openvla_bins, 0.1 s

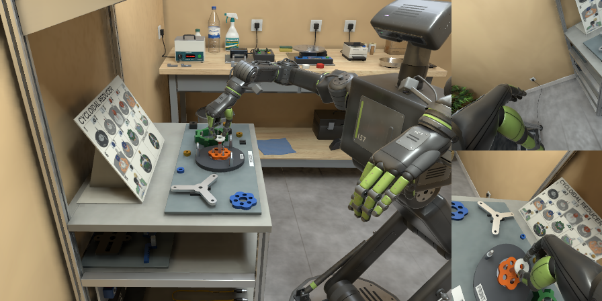R -22 -55 1198, -2 89 46, -87 22 -45, 10, tips 15 29 124, 16 63 125, 6 45 63, -10 43 56, -22 42 51. L 274 85 616, -1 89 46, 94 -16 31, 96, tips 15 12 123, 21 -106 124, 4 -106 125, -13 -107 122, -28 -104 102. Base. Camera 618, 1 -89 -46

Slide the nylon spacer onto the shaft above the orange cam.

128 129 129 128 128 128 0 128 128 128 128 128 128 128 128 128 128 128 128 128 128 128 128 128 128 128 128 128 255 128 128 128 128 128 128 128 128 128 128 128 128 128 128 128 128 128 128
